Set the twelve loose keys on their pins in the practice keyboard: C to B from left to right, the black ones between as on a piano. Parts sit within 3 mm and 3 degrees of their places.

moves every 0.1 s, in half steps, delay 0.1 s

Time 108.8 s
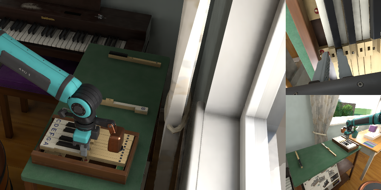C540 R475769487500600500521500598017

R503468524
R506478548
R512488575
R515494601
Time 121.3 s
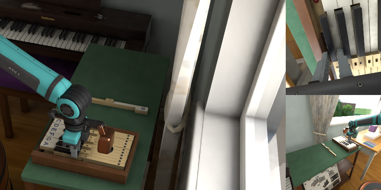C540 R467770485500600500521500598018

R498494502
R498482502
R499468504500496500506
R503464516500484500500
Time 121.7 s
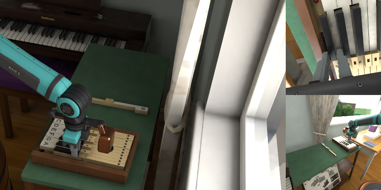C540 R467769485500600500522500598016

R506472527500470500500
R512484543500454500500
R515492553500440500500
R517496563500430500500
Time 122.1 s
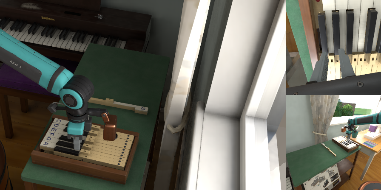C540 R469764491500600500499500600022

R518498567500424498500
R518498568500422498500
R518498569500422500500
R518496569500424500500
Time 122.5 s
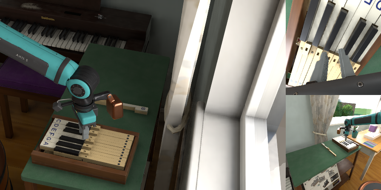C540 R472764502500600499457501590022

R519496570502424501500
R519496568503424500500
R520498569501424499500
R520498569500424500500
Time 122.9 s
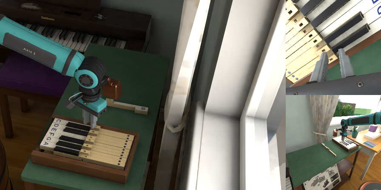C540 R477764516500600500415500553022

R519498569500424500500
R520498569500422500500
R518498568502422500500
R517498569502424500500
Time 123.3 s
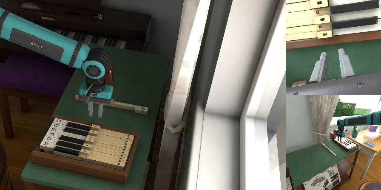C540 R481764529501600499400501504022

R518498568500424500500
R518496567500424500500
R518496568500422500500
R518496569502422501500
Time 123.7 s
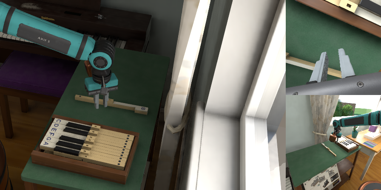C540 R485764542501600500411500455022

R519498570500424500500
R520500569500424500500
R518504567500424500500
R516518561500430500500
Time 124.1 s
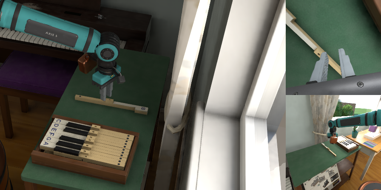C540 R489764555500600500444500417022

R515536554500440500500
R510542539500456500500
R507534527500470500500
R501516512
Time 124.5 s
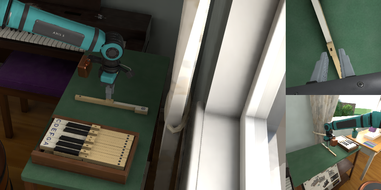C540 R492771564500600500478500402022

R499506504500494500500
hold
hold
hold
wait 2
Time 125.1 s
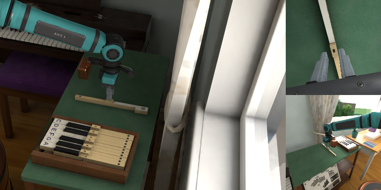C540 R492772565500600500483500402022

hold
R498498498
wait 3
R498504500
R498512500
R498522500
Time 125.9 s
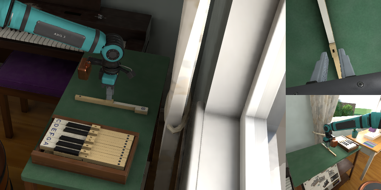C540 R492773565500600500482500402022

R498524498
R498520498
R498512500
R498506500
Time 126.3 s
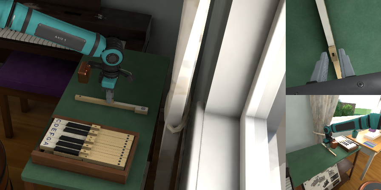C540 R492777564500600500482500402022

hold
hold
R498496500500500500478
hold
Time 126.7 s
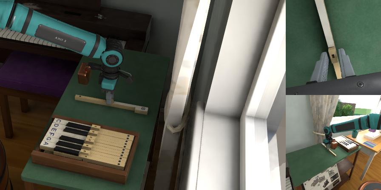C540 R492778565500600500482500402022

hold
hold
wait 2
R498480500
R498460500
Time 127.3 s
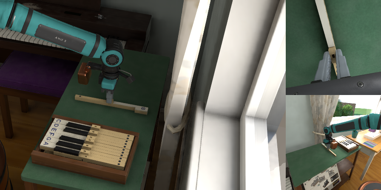C540 R492778565500600500482500402012

R497426496502504500500
R496408491500510500500
R494412479500524500500
R491434465500536500500
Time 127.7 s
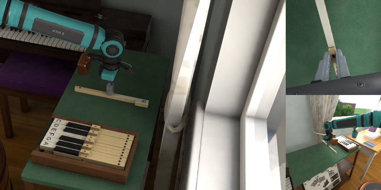C540 R491765564500600500478500402012

R489464449500554500500
R487486439500566500500
R484496433500572500500
R483498431500574500500
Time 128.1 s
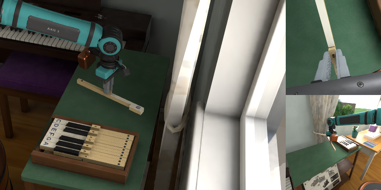C540 R490759555500600500450500414012

R482496430499574498500
R483496430499574499500
R482496429500576500500
R482498430500576500500
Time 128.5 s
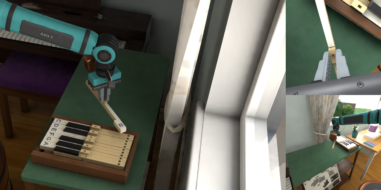C540 R487759542500600500415500448012

R483498431500576500500
R484498430498574499500
R484496430498574500500
R483498431498574500500
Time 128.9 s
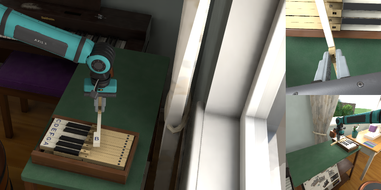C540 R484759527500600500400500502012

R483496431500576500500
R482496432500576500500
R482496430500576500500
R483496430497574499500
